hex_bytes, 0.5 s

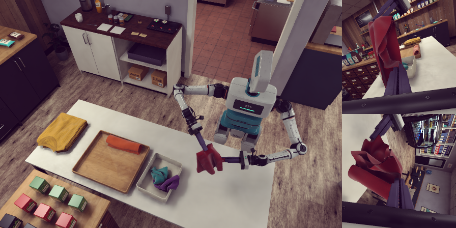R 211 1305 791, 43 43 -79, 21 -90 -38, 3. L 349 1460 799, -99 13 9, 12 22 97, 2. Base. Camera 1721, 0 77 64, 100 1 0

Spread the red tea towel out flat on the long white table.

82E67D898800800800FFFA366FE59C910689AC7FC4800800800
